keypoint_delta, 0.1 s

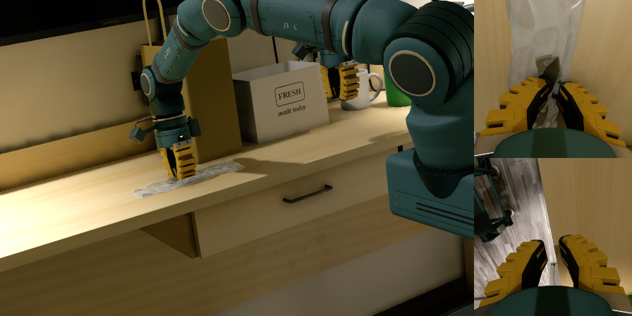R 175 323 1631, 0 100 0, -51 0 86, 18. L -176 430 1561, 5 99 -9, -52 10 85, 12. Camera 444, -4 26 97, 99 14 0

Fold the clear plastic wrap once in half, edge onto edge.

R500500500497500504502500497 L510502482473500546515500478
